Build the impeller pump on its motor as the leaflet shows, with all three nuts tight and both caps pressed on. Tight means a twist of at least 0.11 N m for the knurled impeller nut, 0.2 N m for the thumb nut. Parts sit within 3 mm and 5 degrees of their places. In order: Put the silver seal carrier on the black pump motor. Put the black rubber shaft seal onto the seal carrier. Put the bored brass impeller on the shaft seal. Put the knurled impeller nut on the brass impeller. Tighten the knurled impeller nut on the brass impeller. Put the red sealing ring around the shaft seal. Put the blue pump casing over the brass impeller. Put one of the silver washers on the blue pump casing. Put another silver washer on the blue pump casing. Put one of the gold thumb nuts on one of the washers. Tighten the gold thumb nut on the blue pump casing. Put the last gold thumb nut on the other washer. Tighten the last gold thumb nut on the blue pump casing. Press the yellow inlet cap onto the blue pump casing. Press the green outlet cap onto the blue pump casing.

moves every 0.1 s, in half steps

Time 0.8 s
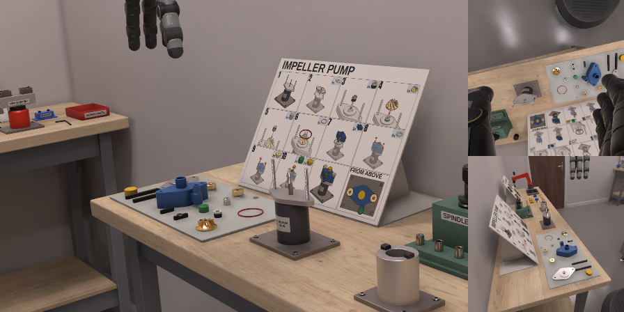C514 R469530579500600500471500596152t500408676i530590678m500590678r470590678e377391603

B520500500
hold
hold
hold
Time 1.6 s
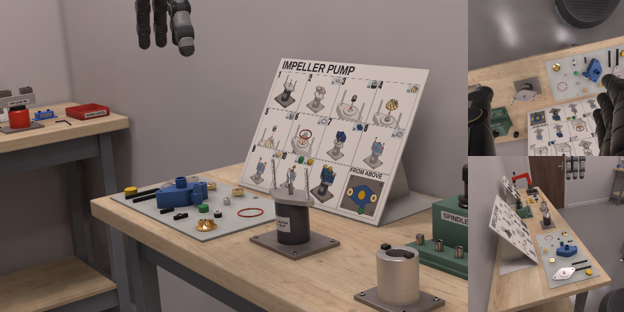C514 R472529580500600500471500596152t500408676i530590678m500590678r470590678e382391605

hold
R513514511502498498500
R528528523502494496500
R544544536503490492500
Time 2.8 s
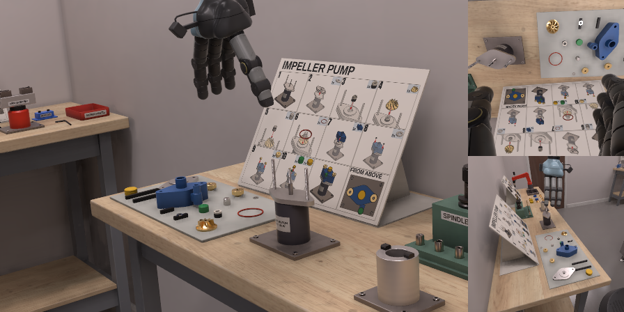C514 R499558603515598510452499588152t500408676i530590678m500590678r470590678e405407597

R553552547505488487500
R542542538503492490500
R527530525501494494500
R513514513
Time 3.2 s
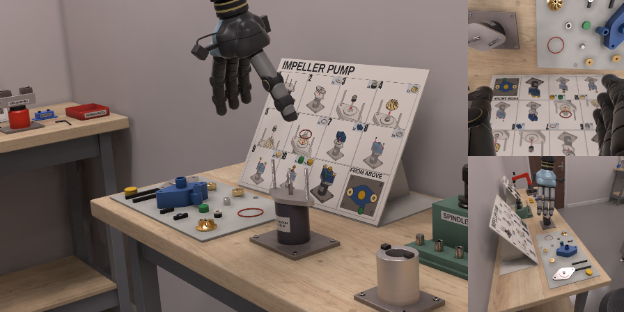C514 R507566610520597512447500585152t500408676i530590678m500590678r470590678e413414596

R505502506
hold
hold
R487506515
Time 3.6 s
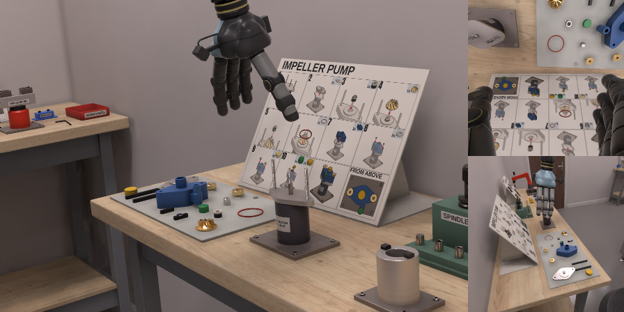C514 R507566611520597512447500585152t500408676i530590678m500590678r470590678e414415596

R475514533498498504500
R463520550495496507500
R458522558493496509500
R454522563493496509500
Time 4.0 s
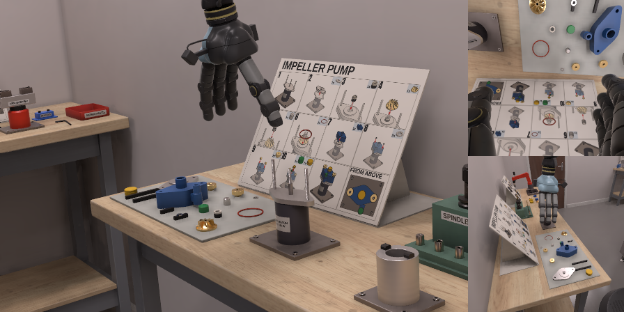C514 R499570621515598510445500584152t500408676i530590678m500590678r470590678e415413603

R454522561493494511500
R454524561493494511500
R454526559493496511500
R452524559493496509500
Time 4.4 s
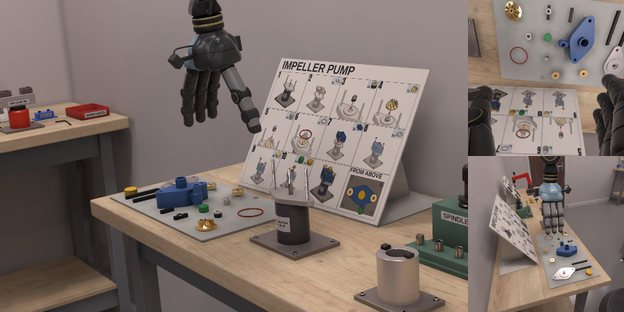C514 R489575634508600505442501582152t500408676i530590678m500590678r470590678e418412615

R452524559493496509500
R452526559493494511500
R455526555495494511500e512506559
R464520544497496508500
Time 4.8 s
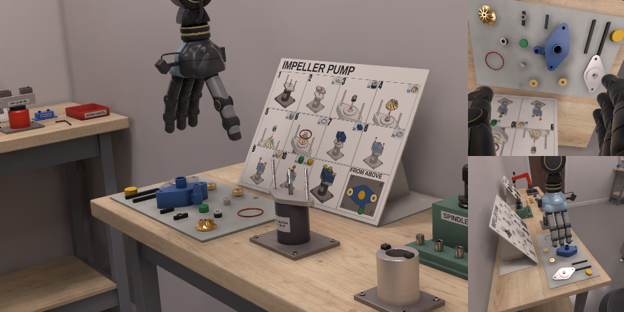C514 R479581645502600501439500579152t500408676i530590678m500590678r470590678e420412627

R475514531496498504500
R487508513
hold
R500500500
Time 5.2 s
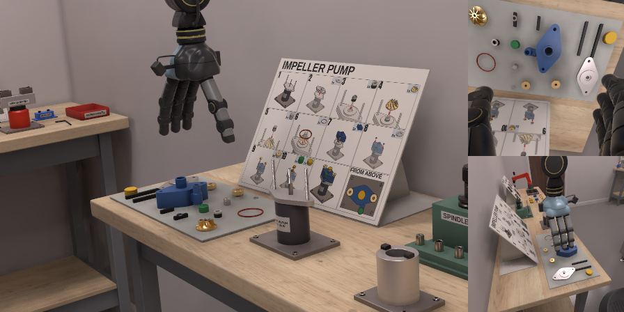C514 R477582648501600500439500579152t500408676i530590678m500590678r470590678e420413632

hold
R498500502
R493508515500498502500
R485518532500496500500
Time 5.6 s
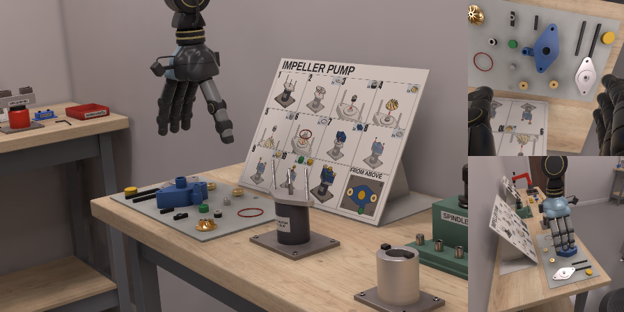C514 R476583650500600500438500578152t500408676i530590678m500590678r470590678e421413632

R477530549500494500500
R472536561500494500500
R470538565500494500500
R468538565500492500500
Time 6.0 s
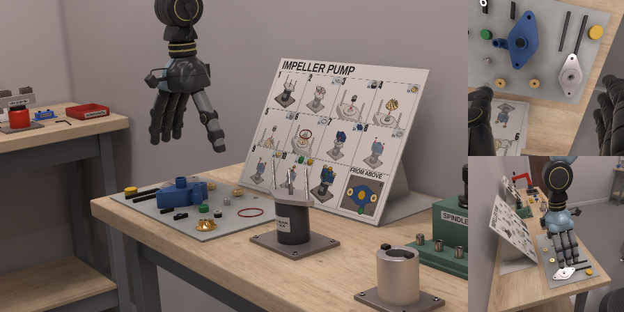C514 R470591662500600500434500575152t500408676i530590678m500590678r470590678e424417641

R466536564500492500500
R470534559500494500500
R476528547500496500500
R487520531500496500500
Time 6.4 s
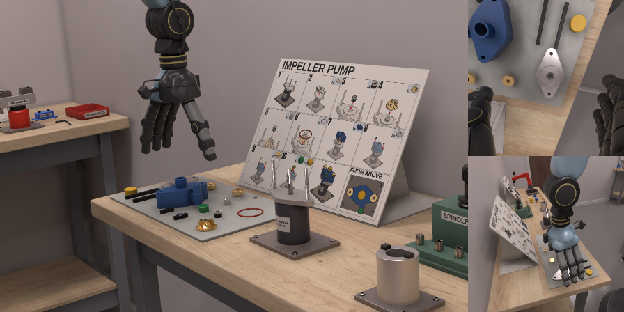C514 R464598674500600500431500573152t500408676i530590678m500590678r470590678e426421652

R493508515
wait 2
R500500500
Rt500501500i500499500m500499500r500499500
R498504498t500505500i500495500m500495500r500495500
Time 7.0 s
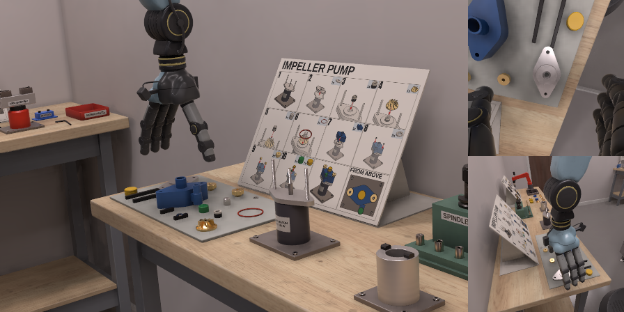C514 R464598675500600500431500572152t500408676i530590678m500590678r470590678e427421654

R498508496t500508500i500492500m500492500r500492500
R496510496t500510500i500490500m500490500r500490500
R496510496t500510499i500490499m500490499r500490499
R494510497t500509499i500490499m500490499r500490499
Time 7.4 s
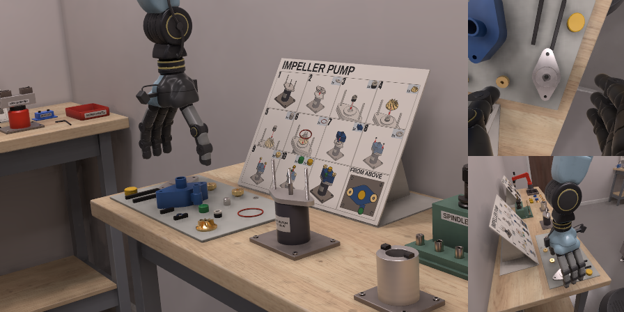C514 R463600674500600500431500572135t500419676i530578678m500578678r470578678e428423654

R494512497t500507500i500490500m500490500r500490500
R494512497t500506500i500490500m500490500r500490500
R493510495t500507500i500489500m500489500r500489500
R493510495t500507500i500489500m500489500r500489500
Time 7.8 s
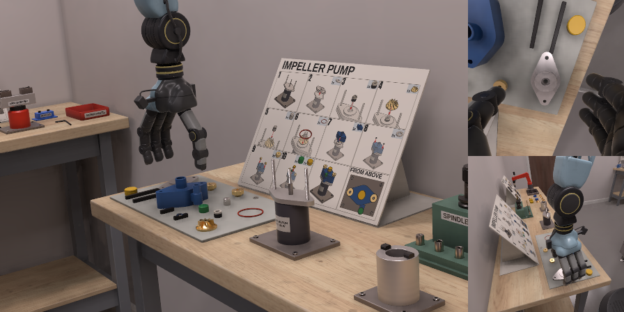C514 R462603673500600500431500572114t500427676i530565678m500565678r470565678e429424655

R494510497t500508499i500489500m500489500r500489500
R496510498t500509499i500489500m500489500r500489500
R498512498t500509500i500495500m500495500r500495500
R500512498t500509500i500496500m500496500r500496500
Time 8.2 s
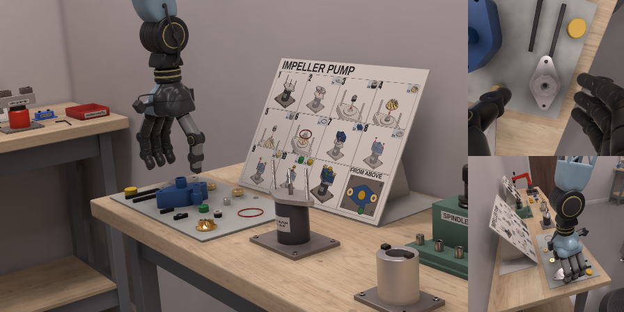C514 R461605673500600500431500572092t500437676i530553678m500553678r470553678e430426656

R502512498t500510500
R500508498t500501500i500497500m500497500r500497500
R500506498t500509500i500493500m500493500r500493500
Rt500501500i500499500m500499500r500499500
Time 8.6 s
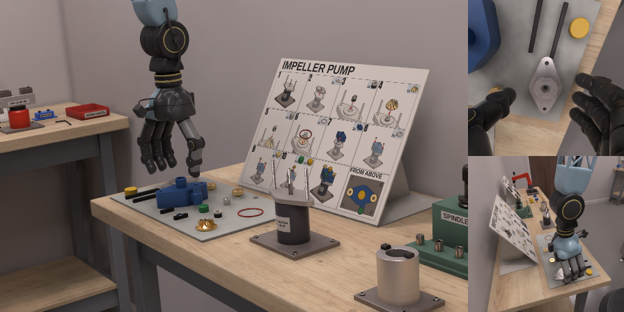C514 R461607672500600500431500572082t500444676i530549678m500549678r470549678e431427656

R500502500t500504500i500501500m500501500r500501500
Ri500503500m500503500r500503500
hold
Ri500498500m500498500r500498500
R500504500t500504500i500497500m500497500r500497500
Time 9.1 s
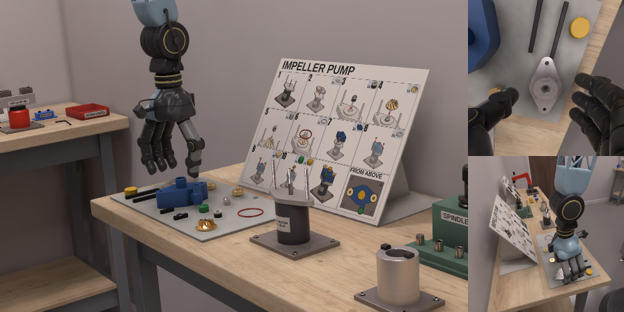C514 R461607672500600500431500572079t500447676i530550678m500550678r470550678e431427656

R500508500500498500500t500506500
R500512500t500501500i500499500m500499500r500499500
R498514500t500501500
R498514500t500501500i500499500m500499500r500499500
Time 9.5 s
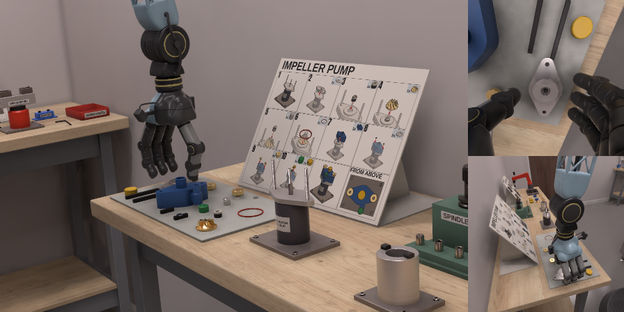C514 R461609672500600500430500571074t500450676i530548678m500548678r470548678e432429657

R500514502
R500516502
R500516500
R500512500
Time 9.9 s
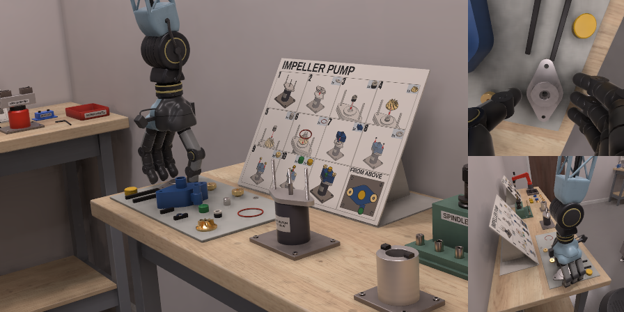C514 R461613673500600500430500571073t500451676i530547678m500547678r470547678e434432658

R500508502
R500504502
hold
hold
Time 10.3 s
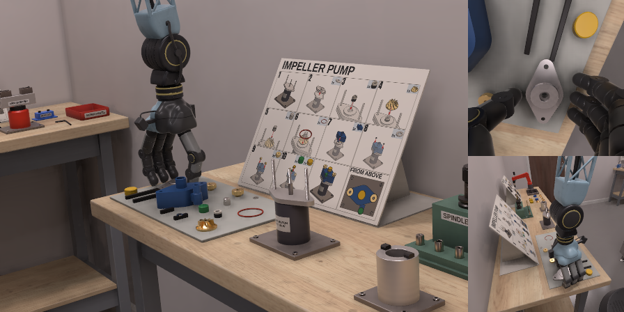C514 R461614673499600500430500571072t500451676i530547678m500546678r470547678e435433658

R502502500t500503500i500497500m500497500r500497500
R502504502t500507500i500493500m500493500r500493500
Rt500510500i500490500m500490500r500490500
Rt500512500i500488500m500488500r500489500
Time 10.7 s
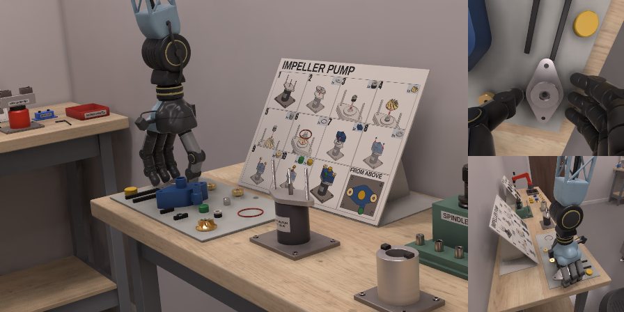C514 R461614673500600500430500571063t500455676i530541678m500542678r470542678e435433658

Rt500512500i500488500m500488500r500499500
Rt500501499i500499500m500499500
Rt500505499i500501500m500500499r500496499
Rt500503499i500503500
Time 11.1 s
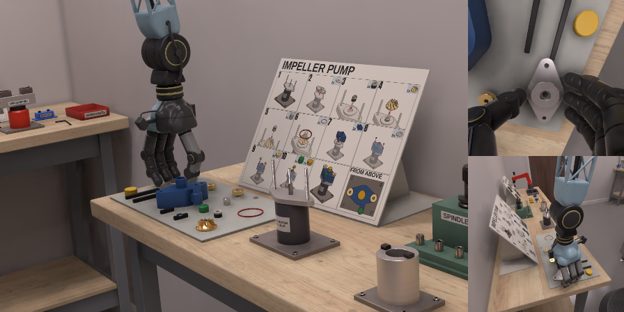C514 R461614673500600500430500571053t500460676i530534678m500536678r470542678e434433659

Rt500505499i500499500m500497500r500494499
Rt500506499
Rt500507499r500493499
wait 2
R500500498
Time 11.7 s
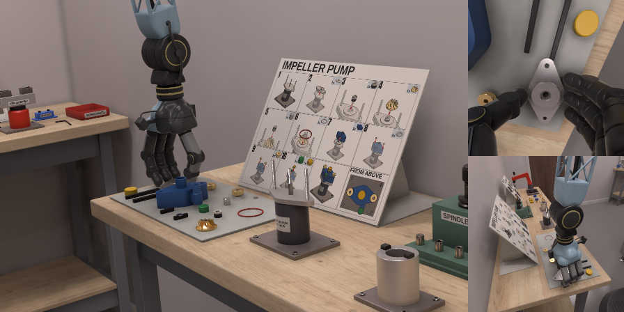C514 R461614673500600500430500571052t500462676i530533678m500537678r470542678e435433659

R500494500
R500490500
R500490500t500503500m500495500
R500494498t500503500i500498500m500496500r500497500
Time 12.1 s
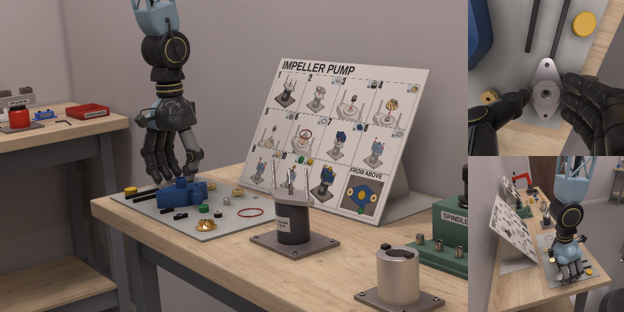C514 R461612673500600500430500571044t500466675i530533678m500533678r470535678e434432658

Rt500504500i500497500m500496500r500497500
Rt500500501i500499500m500499500r500500501
Rt500502500i500497500m500497500r500498500
Rm500497500r500496500
Rt500502500m500500501r500495500
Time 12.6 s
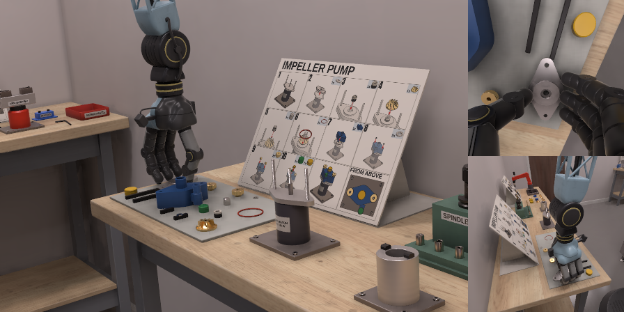C514 R461612673500600500430500571039t500468675i530529678m500530678r470533678e434431658

Rm500501500r500496500
R500498500t500501500m500499500r500501500
R500496500t500498500i500503500m500501499r500504500
R500494500t500492500i500508500m500506500r500508500
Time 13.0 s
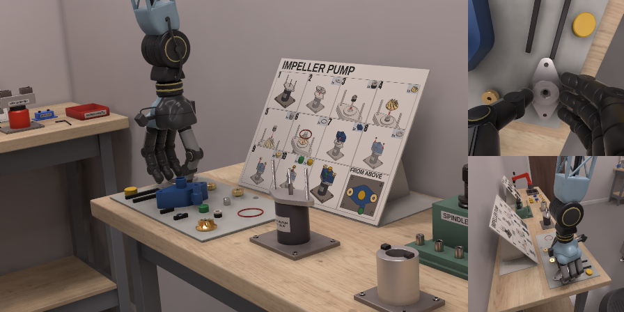C514 R461611673500600500430500571038t500469675i530529678m500530678r470531678e433431658

R500490500t500488500i500511500m500510500r500509500
R500488502r500507500
R500488502500502500500
R500488500
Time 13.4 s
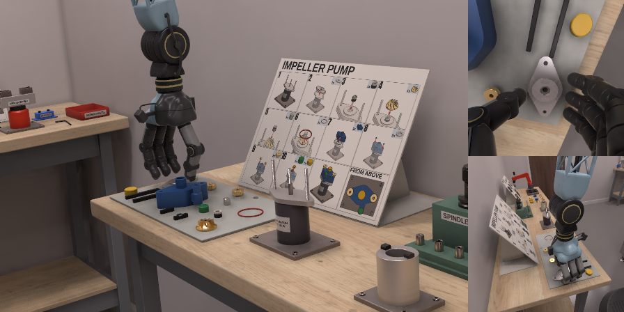C514 R461609673500600500430500572057t500459676i530539678m500539678r470540678e432429657

R500490500
R498492498
hold
hold
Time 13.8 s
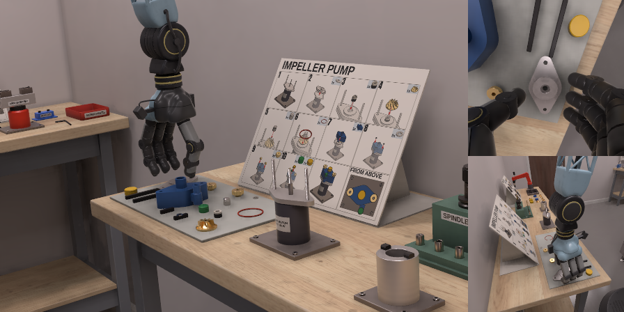C514 R461608673500600500431500572059t500458675i530540678m500540678r470540678e431428657

hold
Rt500497502i500505501m500503501r500505501
R500500500t500485504i500522503m500515503r500522503
Rt500467504i500550499m500529503r500549499
Rt500456500i500564488m500542500r500564488
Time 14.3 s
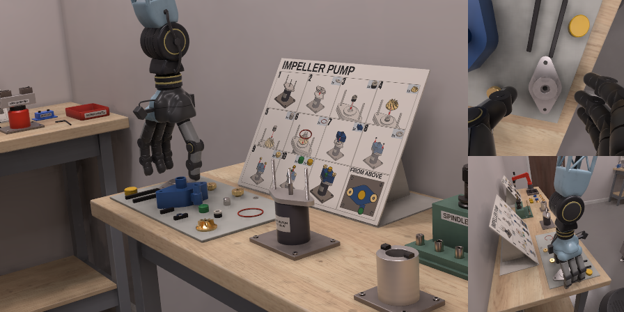C514 R461608673500600500431500572102t500436680i530576681m500562682r470576681e431428657

Rt500464497i500556479m500531498r500553481
Ri500530484m500521496r500535480
Rt500491496i500516489r500518486
Rt500497498i500509493r500510492
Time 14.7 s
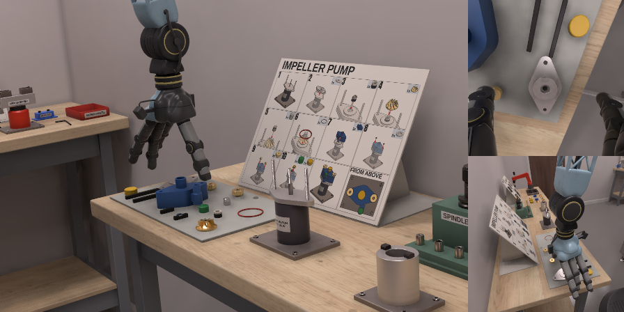C514 R461608673500600500431500572152t500409677i530621660m500589678r470622659e431428657

Ri500506495
Rt500502500m500497500
Rt500506500m500493500
Rt500509500m500490500
Rt500510499m500490499
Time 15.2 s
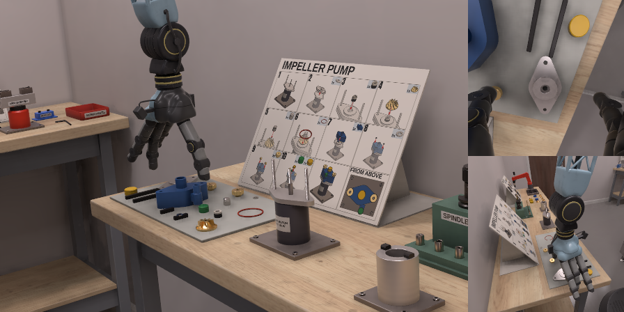C514 R461608673500600500431500572145t500414677i530623659m500582679r470625657e431428657

Rt500509499m500490499
Rt500508500m500490500
Rt500507500m500490500
Rt500507500m500490500
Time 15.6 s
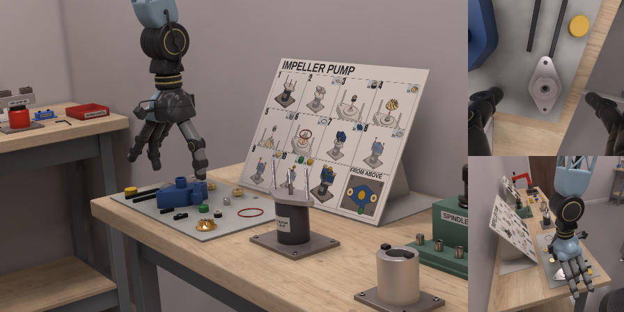C514 R461608673500600500431500572121t500424676i530623658m500569678r470625657e431428657

Rt500507499m500489500
Rt500507499m500489500
Rt500508499m500489500
Rt500508500m500489500
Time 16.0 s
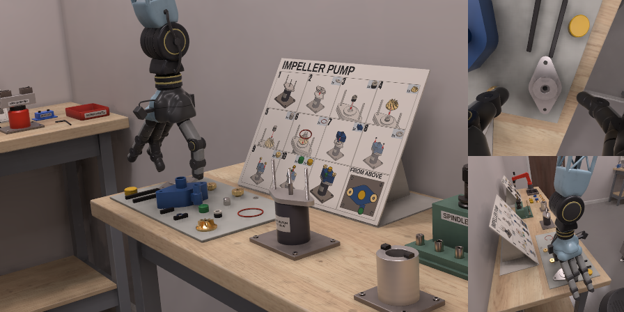C514 R461608673500600500431500572100t500433676i530623658m500556678r470625657e431428657

Rt500509500m500489497
Rt500509500m500495500
Rt500510500m500496498
Rt500509500
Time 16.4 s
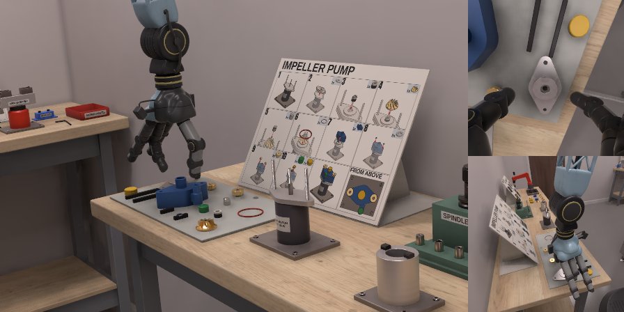C514 R461608673500600500431500572081t500443676i530623658m500547677r470625657e431428657

Rt500509499
Rt500501500m500497499
Rt500505500i500499500m500490498r500497503
Rt500503500i500502498m500501500r500499500
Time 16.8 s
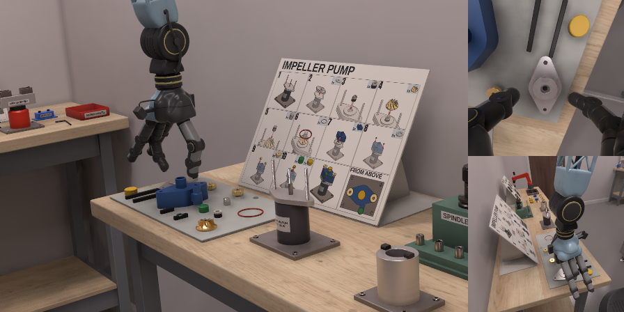C514 R461608673500600500431500572069t500449675i530622659m500542675r470625657e431428657

Rt500502500i500502498m500499500
Rt500503497i500503497m500505501r500502498
Ri500505496r500503497
Rr500503497
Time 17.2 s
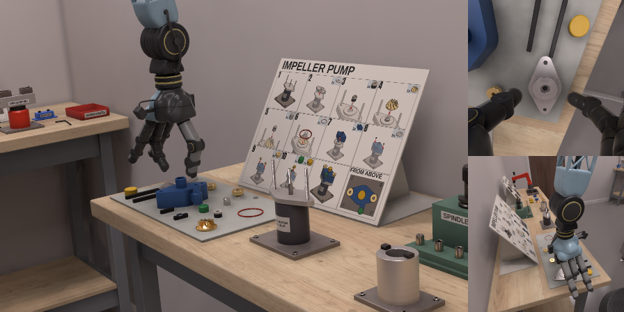C514 R461608673500600500431500572067t500453674i530620661m500543675r470621660e431428657

Rr500505496
Rr500505496
hold
Rt500503495i500501499m500497495
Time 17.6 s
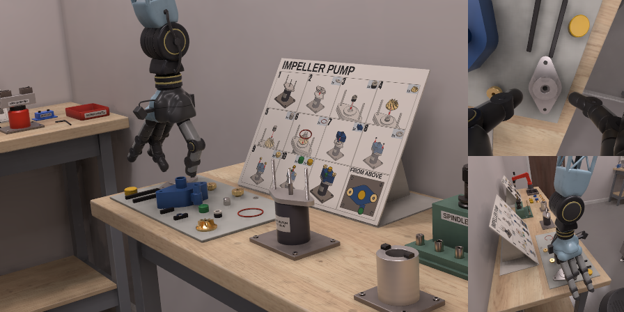C514 R461608673500600500431500572067t500454673i530623658m500544675r470624658e431428657

Rt500503499m500498500r500500499
Rt500506499i500499501m500491499r500497502
Rt500502496i500502498m500498496r500501500
Rt500502499i500502498m500496498r500501500
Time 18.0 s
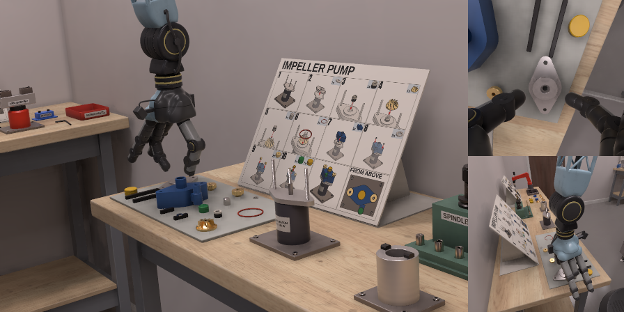C514 R461608673500600500431500572055t500459670i530622659m500537672r470623658e431428657

Rt500506498i500498501m500492497r500496504
Rt500499498i500503497m500503500r500501500
Rt500501500i500503498m500498499r500498501
Rt500496499i500506494m500506498r500502498
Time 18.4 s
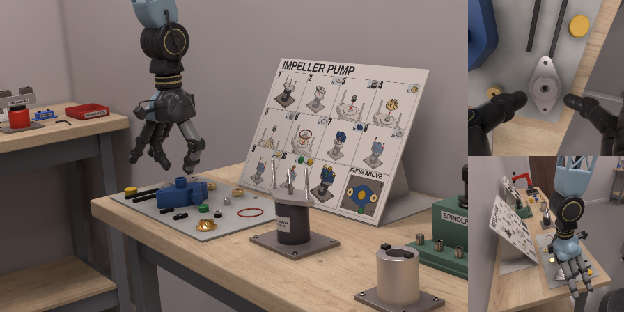C514 R461608673500600500431500572052t500461667i530620661m500536670r470623659e431428657

Rt500499500i500504497m500500499r500501499
Rt500497499i500503497m500504499r500503497
Rr500505496
hold
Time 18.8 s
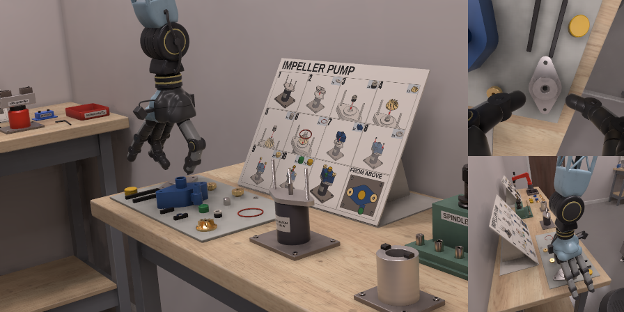C514 R461608673500600500431500572057t500459667i530624657m500539669r470620661e431428657

Rt500503494m500498495
Rt500505492m500496493r500503497
Rm500496493
Rt500501501i500499502m500497501r500501499
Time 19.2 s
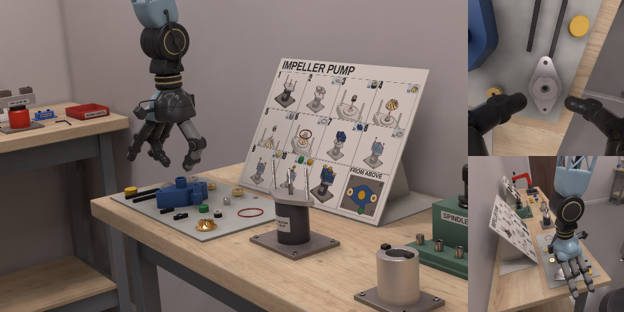C514 R461608673500600500431500572049t500463660i530625657m500535662r470622660e431428657

Rt500497504i500500501m500499499r500503497
Rt500500499m500500498
Rt500502501i500499501m500496498r500502498
Rt500500499i500501499m500500499r500504497
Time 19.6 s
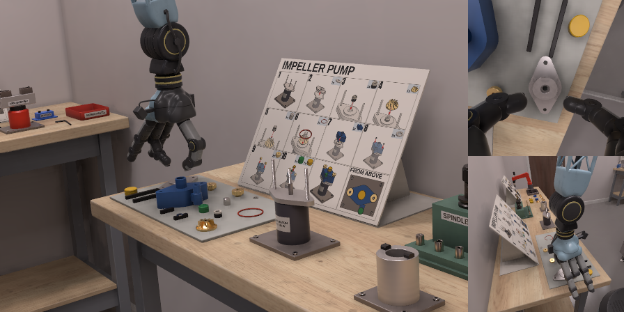C514 R461608673500600500431500572048t500462660i530624657m500534661r470621660e431428657

Rt500501500m500499500
Rt500501497m500502499
Ri500502498
hold
hold
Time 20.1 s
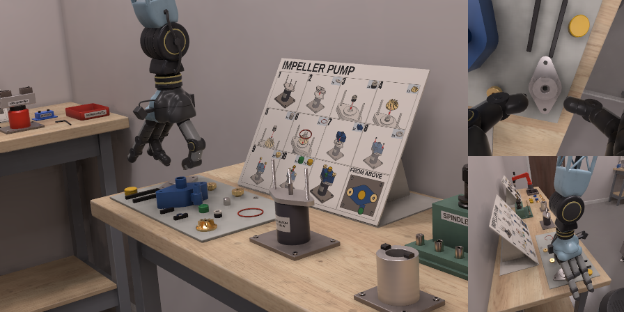C514 R461608673500600500431500572047t500464658i530622659m500534660r470625657e431428657

Rt500497502m500502502
Rt500487512m500514512
Rt500468519m500534518
Rt500452515m500542515
Rt500460507m500534506
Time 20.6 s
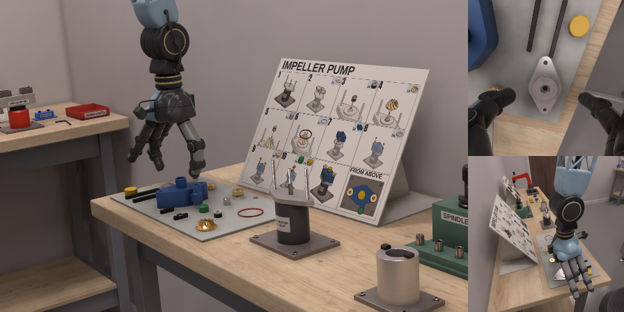C514 R461608673500600500431500572110t500434677i530622659m500568678r470625657e431428657

Rt500475500
Rt500489498m500511499
hold
Rt500498499
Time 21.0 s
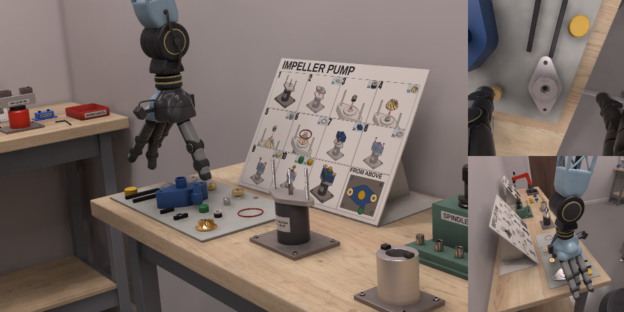C514 R461608673500600500431500572152t500408676i530622659m500590678r470625657e431428657

Rt500503500i500502498m500495500
Rt500506500m500491500
Rt500509499m500489499
Rt500510499m500490499
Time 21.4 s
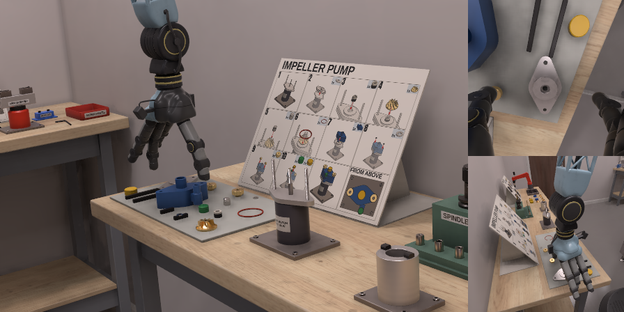C514 R461608673500600500431500572143t500414677i530622660m500581679r470625657e431428657

Rt500509499m500490499
Rt500508500m500490500
Rt500507500m500490500
Rt500507500m500490500
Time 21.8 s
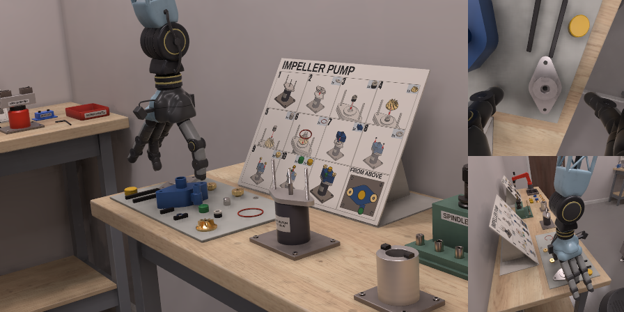C514 R461608673500600500431500572119t500425676i530622660m500568678r470625657e431428657

Rt500507499m500489500
Rt500508499m500494500
Rt500508499m500494500
Rt500509500
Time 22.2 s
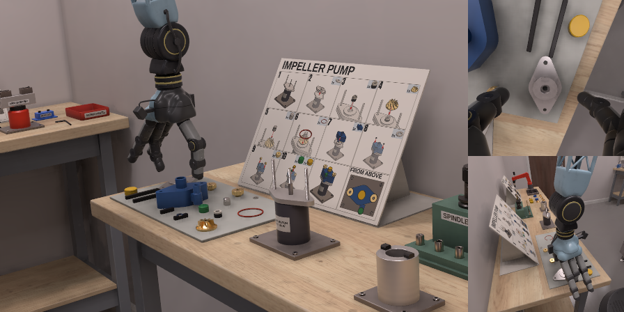C514 R461608673500600500431500572101t500434676i530622660m500558678r470625657e431428657

Rt500506500m500499500
Rt500501501i500502498m500492500r500498501
Rt500498500i500503497m500499500r500500499
Rt500502500r500501499
